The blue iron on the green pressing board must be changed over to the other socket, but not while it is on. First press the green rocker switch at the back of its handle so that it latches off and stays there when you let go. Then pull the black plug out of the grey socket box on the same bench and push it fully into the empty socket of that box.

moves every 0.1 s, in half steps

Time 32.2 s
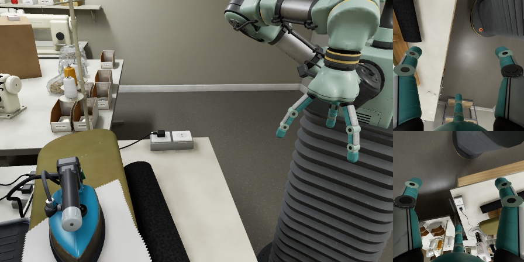C528 R575546539500600500441500419142t500418647i571541647m429541647e625510583 L570576390500600500559500581142t500582647i571459647m429459647e535522449

R504498500 L504498500
Lt500492503i496502502m504502502
Lt500463510i487506506m512507506
Lt500432507i467516510m532519510
Lt500411489i449525507m549529507
L504496500t500425476i460520504m538523504
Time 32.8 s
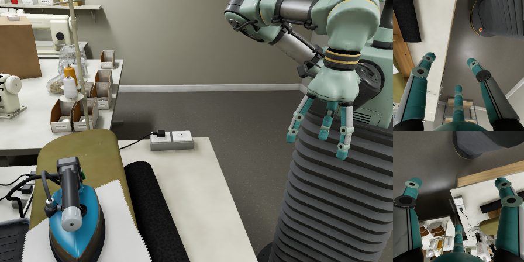C528 R575546539500600500441500419142t500418647i571541647m429541647e625510583 L570577390500600500559500581058t500513655i541473656m458476657e535522449

Lt500457479i477511500m522513500
hold
Lt500495496i492505498m508505498
Lt500505503i489508490m511506490
Lt500519510i494507473m508504473
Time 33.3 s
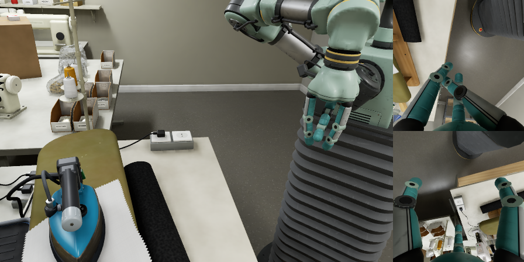C528 R575546539500600500441500419142t500418647i571541647m429541647e625510583 L570576390500600500559500581025t500471634i512489654m486493654e535522449

Lt500527514i502503459m500500459
Lt500519508i509498467m493495467
Lt500519509i504496479
Li502497490m498497490
Lt500505501i502498495m498499495
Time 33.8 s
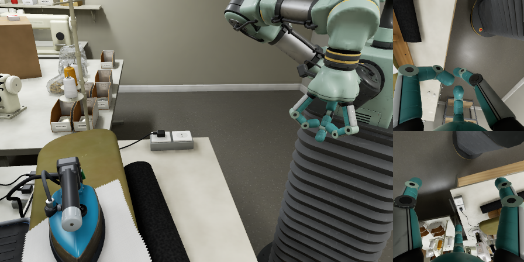C528 R575546539500600500441500419142t500418647i571541647m429541647e625510583 L570576390500600500559500581009t500497646i515491611m485491611e535522449

hold
L490500501500500504500i501500499
L470504500499502510500
L438510499500504520500
L409516499501506528500
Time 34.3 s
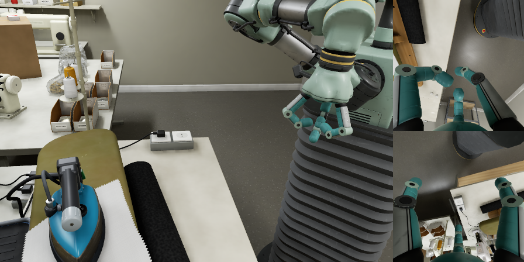C528 R575546539500600500441500419142t500418647i571541647m429541647e625510583 L565577390495600500559503580009t500500647i517491608m484491608e534523450

L387520499500506534500
L379522498500506538500
L375522497499506540500
L375522497499508540500
L375524499497508540500e480544518
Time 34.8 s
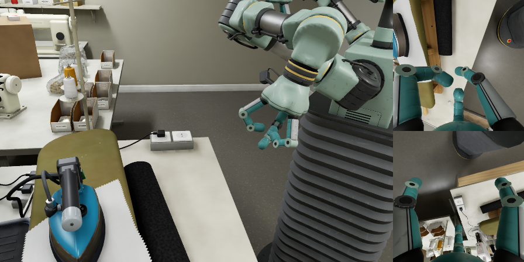C528 R574546539500600500441500419142t500418647i571541647m429541647e625510583 L537583389469595501560519577009t500500647i517491608m484491608e531529453

L377526500498506538500
L377526502499506540500
L377528500499506540500
L377528500499508540500
L377528498500506538500
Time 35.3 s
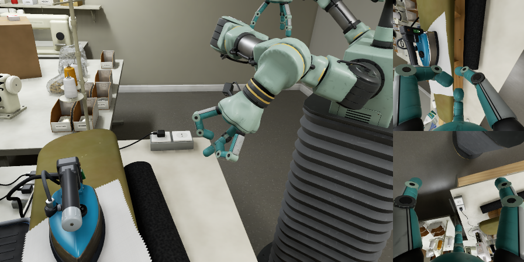C528 R575546539500600500441500419142t500418647i571541647m429541647e625510583 L508589389444582503557536574009t500500647i517491608m484491608e526542455

L377530498500506538500
L377532498499506540500e480614502
L379534500499506540500e486622502
Re496502496 L379534502499506540500e492624499
L389536503498506538500e498614500
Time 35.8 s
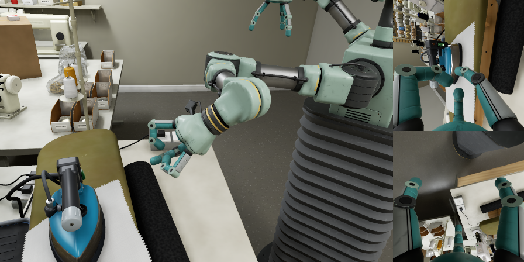C528 R574546539500600500441500419142t500418647i571541647m429541647e625510583 L480596389423564506548551571009t500500647i517491608m484491608e522565455

L401532504498506534500e502588500
L423526503499504528500e502558496
L445520502500502520500
L470512498498500514500
L488502499499500508500
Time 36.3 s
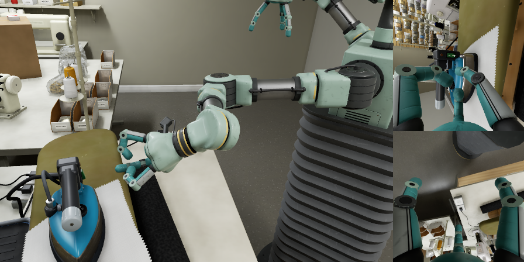C528 R574546539500600500441500419142t500418647i571541647m429541647e625511583 L462602390413548509540560570009t500500647i517491608m484491608e523577454

hold
hold
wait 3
L506496501
L508494501
hold
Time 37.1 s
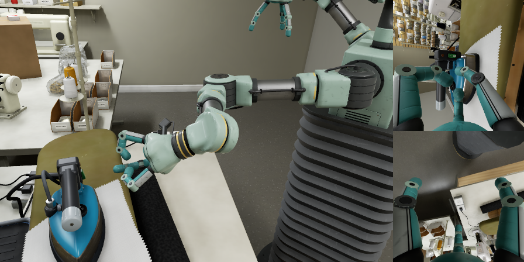C528 R574546539500600500441500419142t500418647i571541647m429541647e625510582 L462602390412547508539560570009t500500647i517491608m484491608e523578454

hold
L504494500
hold
hold
L494502503
L483508506
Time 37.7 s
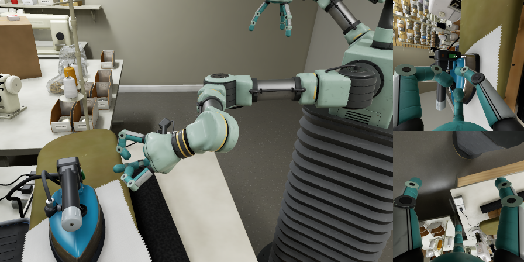C528 R575546539500600500441500419142t500418647i571541647m429541647e625510582 L461603390412547508539560570009t500500647i517491608m484491608e523577454

L468518512
L456526513
L446528512
L445524508
L453516503
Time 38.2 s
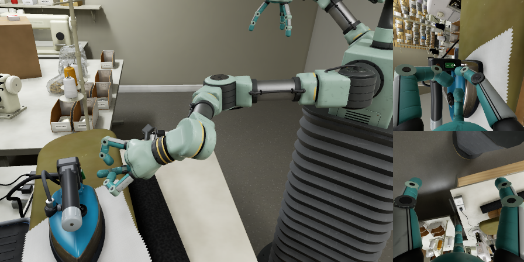C528 R574546539500600500441500419142t500418647i571541647m429541647e625510582 L450609393412547509539560569009t500500647i517491608m484491608e523578454

L464506498
L474500495
L483498494
L491496495
L495496495
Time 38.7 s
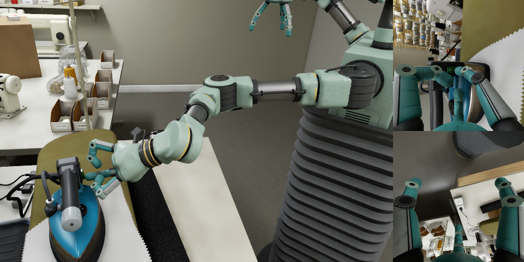C528 R575546539500600500441500419142t500418647i571541647m429541647e625510583 L445610391412547509539560569010t500501647i517491608m484491608e523578451

L494496497
L494496497
hold
Lt500499500
hold
hold
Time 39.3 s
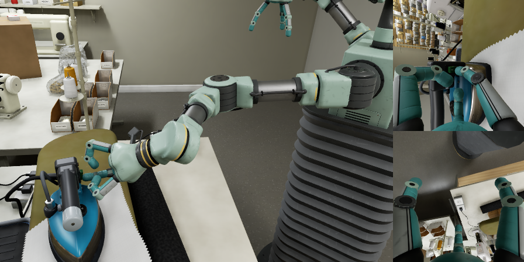C528 R574546539500600500441500419142t500418647i571541647m429541647e625510582 L443610391412547509539560570010t500501647i517491608m484491608e522578450

L519494506t500498499
L539492511
L567484514t500499499e504510535
L585474512t500501500e504512533
L596464507
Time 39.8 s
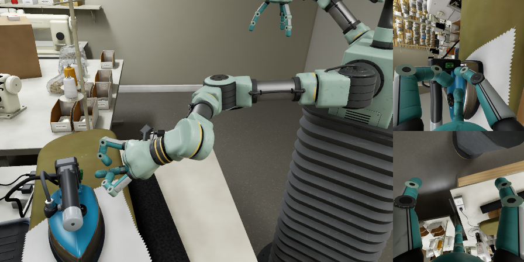C528 R574546539500600500441500419142t500418647i571541647m429541647e625510583 L452608393412547508539561570010t500499646i517491608m484491608e523579455

L597458501
L591456497
L581456495
L565464496
R504498500 L549472496
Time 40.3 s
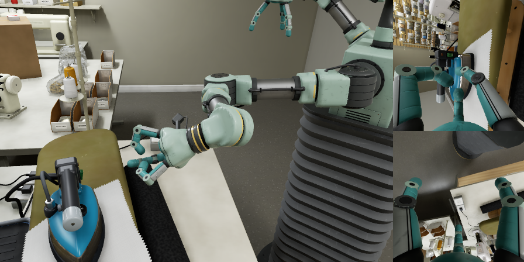C528 R575546539500600500441500419142t500418647i571541647m429541647e625510583 L471599392412547508538561569009t500500647i517491608m484491608e523578457

L529482497
hold
L506494501
hold
hold
L504496519496506500500
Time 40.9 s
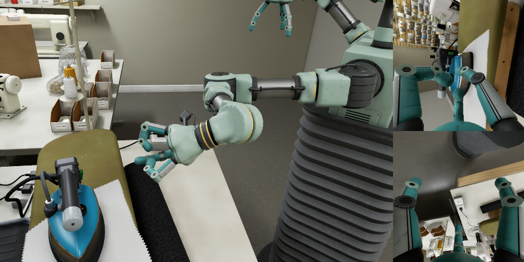C528 R575546539500600500441500419142t500418647i571541647m429541647e625510583 L474598392412547508539560570009t500500647i517491608m484491608e523577456

L503494541490512499500
L504492571482522496500
L503490593476530495500
L501490607472536495500
L501490611472536495500e517482579
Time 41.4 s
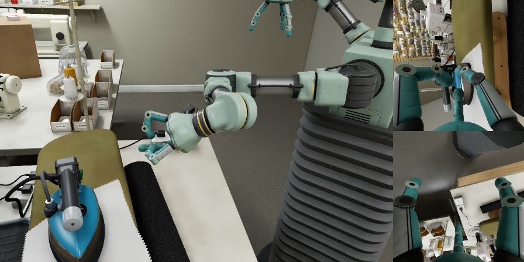C528 R575546539500600500441500419142t500418647i571541647m429541647e625510583 L473597407415551516551568553009t500500647i517491608m484491608e524577467

L501492609472536495500e520464583
L503492609472536495500
L503494609473538493500
L503498609473536493500
L501500609472536495500
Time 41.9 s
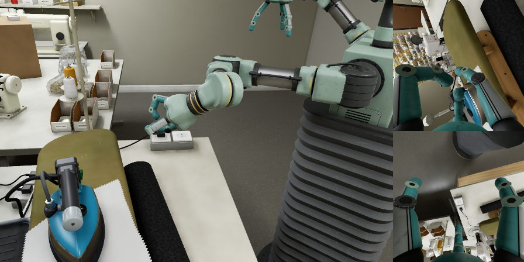C528 R575546539500600500441500419142t500418647i571541647m429541647e625510583 L473597432424559527565573522009t500500647i517491608m484491608e530571484

L499500611472536495500
L501502611472536495500
L501502611472536495500
L503506609472536495500
L501506609472536495500
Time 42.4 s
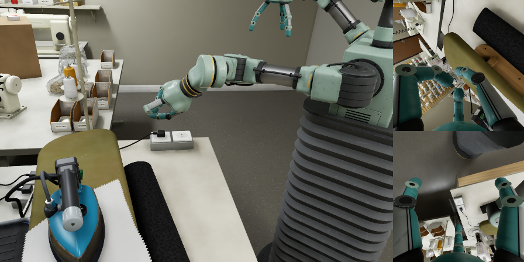C528 R575546539500600500441500419142t500418647i571541647m429541647e625510583 L473598457435568533569571488009t500500647i517491608m484491608e539573500

L501508609472536495500
L501508611472536495500
L503510611472536495500e541532543
L501510611472536495500
L501514611472536495500
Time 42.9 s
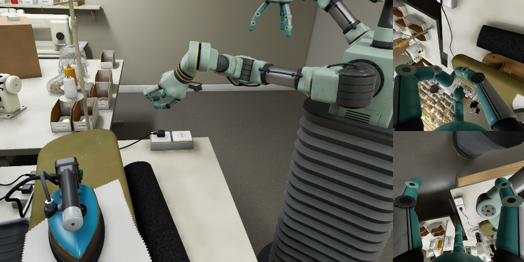C528 R575546539500600500441500419142t500418647i571541647m429541647e625510582 L473601481447578533564562455009t500500647i517491608m484491608e548578511

L499512611472536495500
L501516609472536495500
L501518607472536495500
L501520609472536495500
L501518609472536495500e511520505
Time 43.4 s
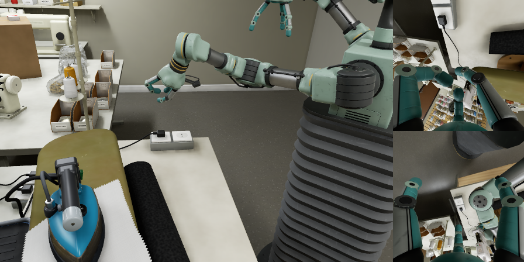C528 R575546539500600500441500419142t500418647i571541647m429541647e625510582 L473606505460587528550547427009t500500647i517491608m484491608e555582516

L501520611472536495500e501532494
L501522609474536495500e493526487
L501528607474536495500
L502524605474536495500
L503524595476532495500
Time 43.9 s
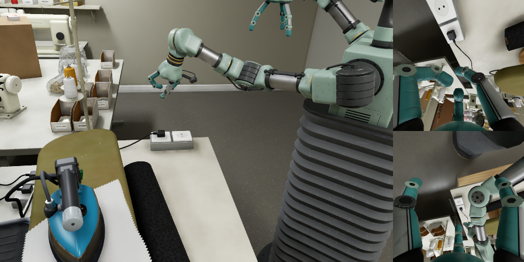C528 R575546540500600500441500419142t500418647i571541647m429541647e625510583 L473612530471594518528527408009t500500647i517491608m484491608e555584516

L502520583480528498500
L503514561486522498500
L503508543490516499500
L504502521
hold
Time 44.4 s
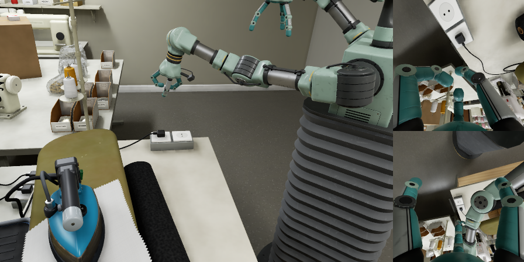C528 R575546540500600500441500419142t500418647i571541647m429541647e625510583 L473616543475596511514515402009t500500647i517491608m484491608e552579513

hold
hold
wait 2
L505498495
hold
hold
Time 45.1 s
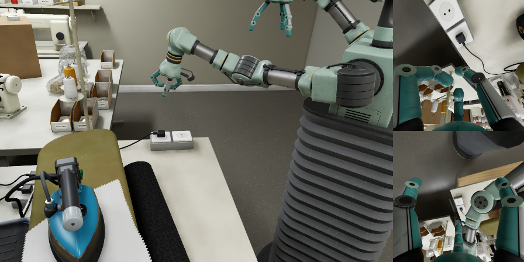C528 R575546540500600500441500419142t500418647i571541647m429541647e625510583 L473616543475596511514515402009t500500647i517491608m484491608e552579514

hold
hold
R504506498e498512500 L504504496e493504495
R502520498e498526500 L504518496e493518495
R502538498e498542500 L504536496e493536495
R502552500e496554502 L504552498e493548493
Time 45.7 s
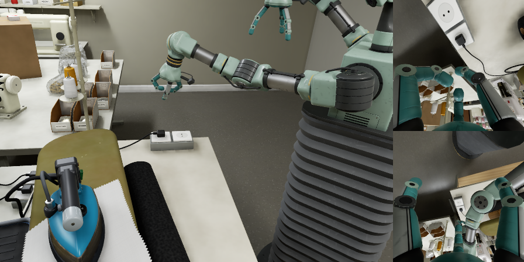C528 R575551539500600500441500419142t500418647i571541647m429541647e625513583 L473621543475596511514515402009t500500647i517491608m484491608e552583514

R502560498e495562505 L504560498e495554495
R502558498e496560504 L504556498e495552495
R502552498e498556502 L504548498e495548495
R504546498e498552500 L504542496e493546495
R504544498e498552500 L504542496e493544495
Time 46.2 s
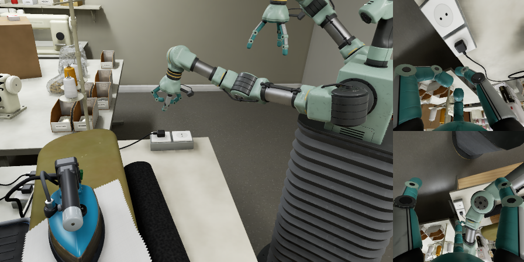C528 R575564540500600500441500419142t500418647i571541647m429541647e625526583 L473633543475596511514515402009t500500647i517491608m484491608e552595514

R504546498e498552500 L504546496e493546495
R502550498e498554500 L504548496e493546495
R502548498e498552500 L504546498e493546495
R502546498e498550500 L502544496e493544495
R502536498e500544496 L504534498e493538495
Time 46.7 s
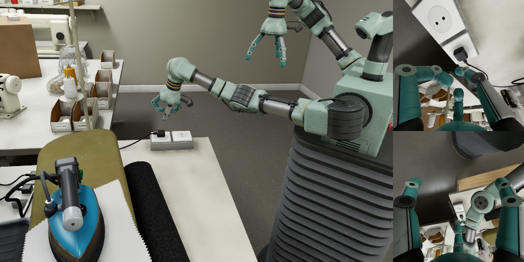C528 R575575540500600500441500419142t500418647i571541647m429541647e625537583 L473644543475596511514515402009t500500647i517491608m484491608e552606514

R504522498e501532494 L504522496e493526495
Le493512495
hold
R502498498
hold
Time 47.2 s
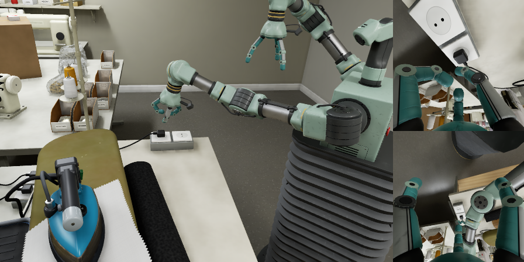C528 R575576539500600500441500419142t500418647i571541647m429541647e625540582 L473646543475596511514515402009t500500647i517491608m484491608e552610514

hold
hold
Lt500505502i501499505m499499505
Lt500527508i510494523m490494523
Lt500554507i531482537m468482537
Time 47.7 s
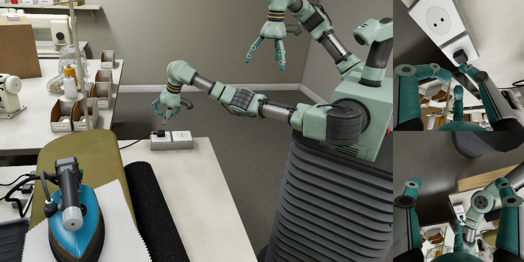C528 R575577540500600500441500419142t500418647i571541647m429541647e625540582 L473646543475596511514515402030t500518653i522487625m478488625e552610514

Lt500562501i545474531m454473531
Lt500550494i540477514m460477514
Lt500530492
Li511493498m489493498
hold
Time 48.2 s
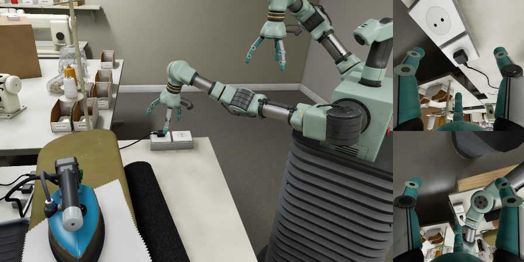C528 R575577539500600500441500419142t500418647i571541647m429541647e625540582 L473646543475596511514515402142t500581647i569460647m431460647e552610514

Lt500501499i502499499m498499499
L500504498t500488500i492505500m508505500
L496514498t500486500i490506500m510506500
L492530497498500498500i491505499m509505499
L488546499t500494499i491505499m509505499
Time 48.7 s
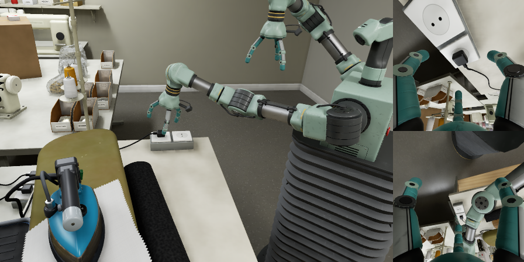C528 R575577540500600500441500419142t500418647i571541647m429541647e625540582 L472650543476596511514514402120t500567647i559466647m441466647e551610513

L488556499498500496500t500496500i491505500m510506500
L490558499t500496500i490506500m511506500
L496548498t500494500i489506500m511506500
L500534496500500500500t500492500i490506500m510506500
L502520496t500492500i490506500m510506500
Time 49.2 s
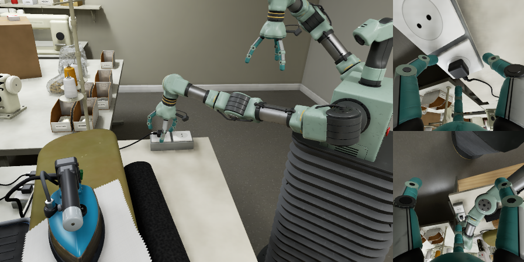C528 R575577539500600500441500419142t500418647i571541647m429541647e625541582 L469661543477597510514513402089t500558647i543475647m457475647e547612508

Lt500492500i490506500m510506500
L504502496t500492500i490506500m509505500
L503502494498498500500t500491500i495503500m504503500
Lt500489500m503502500
Lt500489500i495502500
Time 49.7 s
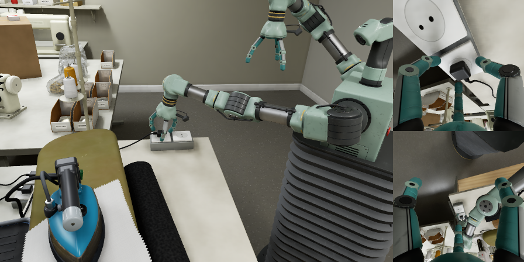C528 R575577540500600500441500419142t500418647i571541647m429541647e625541582 L470661544479597510515514402070t500543647i541477647m466481647e546611507

Lt500495500i495502500
Lt500500499i495503500m501501500
L500500496i490506500m504502500
L498496496
hold
Lt500492499i490505498m509505497
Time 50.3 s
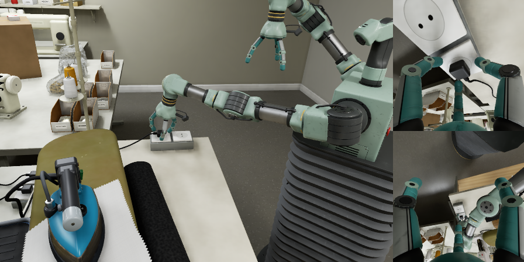C528 R575577540500600500441500419142t500418647i571541647m429541647e625541582 L469661544478597510515513402062t500543646i534480647m470483647e545610507

Lt500476494i476514491m526515488
Lt500464486i464521479m538522475
Lt500462484i465520478m534520475
Lt500468487i471515484m529516481
L508492503t500484496i486508494m515508493
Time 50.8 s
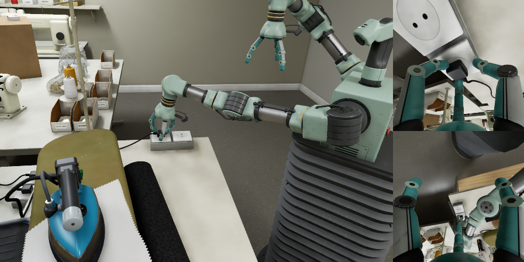C528 R575577539500600500441500419142t500418647i571541647m429541647e625540582 L468662543478597509515512402046t500539646i526486644m479489643e545611506

L508492501500500500500t500501500i500500501m500499500
L508492501498500500500t500501500i501499500m499499500
Lt500501500
L508494499
Lt500499500
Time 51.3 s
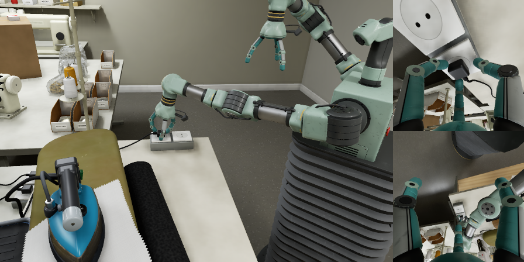C528 R575577540500600500441500419142t500418647i571541647m429541647e625540582 L469661543479597508515511402050t500541646i528485644m476489644e544609506

Lt500496500
Lm503499499
hold
hold
L511496495m504499499
hold
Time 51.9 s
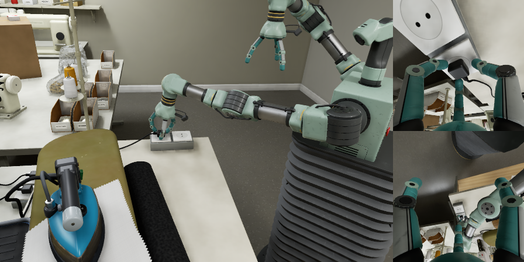C528 R575577539500600500441500419142t500418647i571541647m429541647e625540582 L469661543479597508515511402047t500537646i528485644m477488644e544609506

hold
Lm505500499
hold
Lm505501498
Lt500496500i499500502m498497502
Lm496497502
Lt500496500
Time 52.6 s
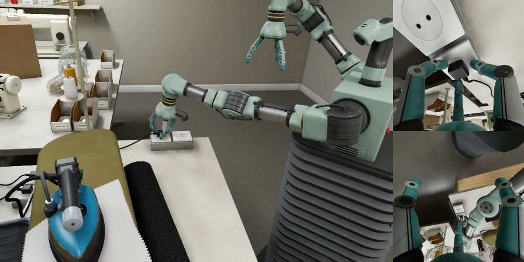C528 R575577539500600500441500419142t500418647i571541647m429541647e625540582 L469661543479597508515511402047t500533646i527485646m474485646e545610507

L506496497t500496501i497501501
Lt500496500i496502500
Lt500495500i496502500
Lt500495500i500499500
Lt500495500i500499500
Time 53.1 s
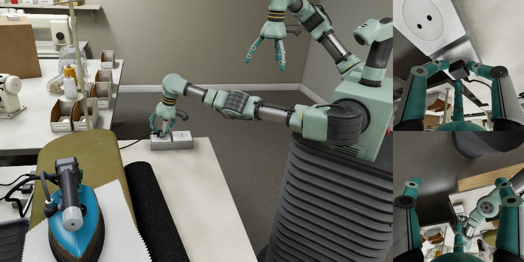C528 R575577540500600500441500419142t500418647i571541647m429541647e625541582 L469661543479597508515511402042t500526647i525485647m473484646e545610507

Lt500495500
Lt500499500i499501500
Lt500487494i482511492m517510493
Lt500478489i471517484m528516486
Lt500476487i468517481m529517483
Li470516482m528515484
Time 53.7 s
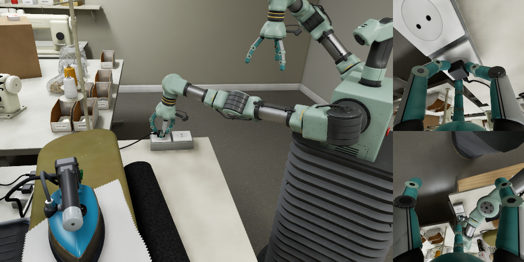C528 R575577539500600500441500419142t500418647i571541647m429541647e625541582 L469661543479597508515511402035t500523645i523488646m476487645e545610507

Lt500474486i466518478m531516481
Lt500472483i463520473m534518477
Lt500469481i460522469m537519473
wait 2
L506490497
L506488497
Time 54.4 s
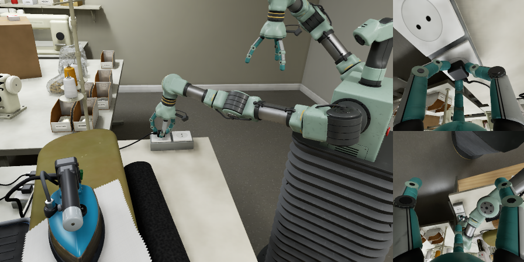C528 R575577539500600500441500419142t500418647i571541647m429541647e625541582 L469661543479597508515511402034t500522645i523487646m477488645e545610506

L506484497
L506480497
L506476497
L506472497
L506468499i459520469m537518473
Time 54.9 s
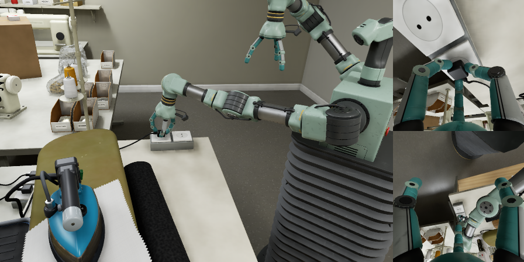C528 R574577539500600500441500419142t500418647i571541647m429541647e625540582 L469661543480598508515511402032t500521645i523492645m477488645e545610507

L504462498i460518471m537520473
L506456499
L506450497
L506450497
L509472495t500474484i460515471m536522472
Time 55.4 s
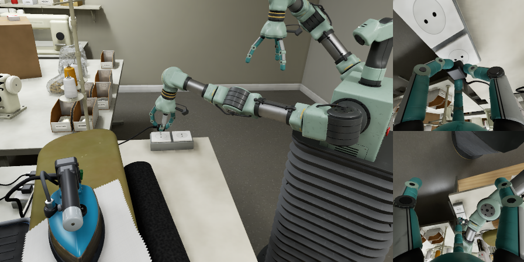C528 R575576539500600500441500419142t500418647i571541647m429541647e625540582 L469654543479597508515512402029t500518643i524494645m478487645e545606507

L506484497t500479488i465511478m530519479
L504488496t500480489i466511479m529519480
Lt500477487i463513475m533520476
Lt500474484i460515471m537522472
Li460514471
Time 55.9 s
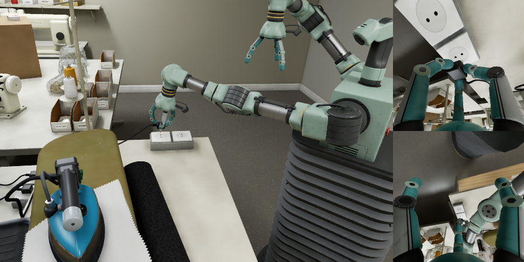C528 R574577540500600500441500419142t500418647i571541647m429541647e625541582 L469652543479597508515511402030t500518644i523494645m478487645e545605507

L508496497
hold
L510496497
L526496499504500500500
L550498502506502499500
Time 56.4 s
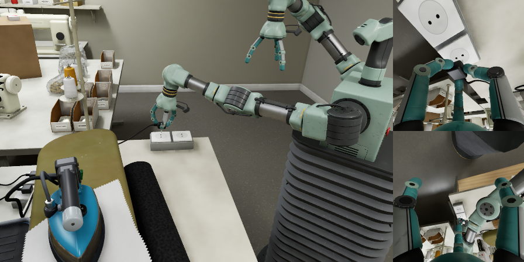C528 R574577539500600500441500419142t500418647i571541647m429541647e625540582 L471652543479597509515513402029t500518644i523494645m478487645e546606508

L576498503510502497500
L592500505513502495500e573572551
L596502505515500494500i459513470m536522471e566574536
L586506504513500495500e550570518
L564508504e534554506
